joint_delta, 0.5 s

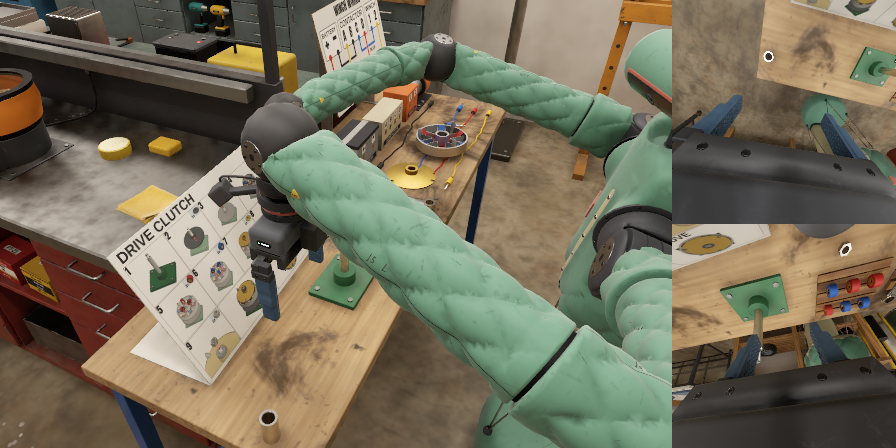R joints 106 3 -94 77 -47 98 -104, 676 242 169, -47 0 -88, 0 -100 0, 69. L joints 14 111 8 106 117 -105 19, 529 630 328, 0 0 -100, 0 -100 0, 110. Torso joints 505. Base. Camera 253 1045 807, 36 -70 -61, -90 -44 -2

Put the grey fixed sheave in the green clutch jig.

R464548470465455521411499 L502498498500499499500500 B500500500
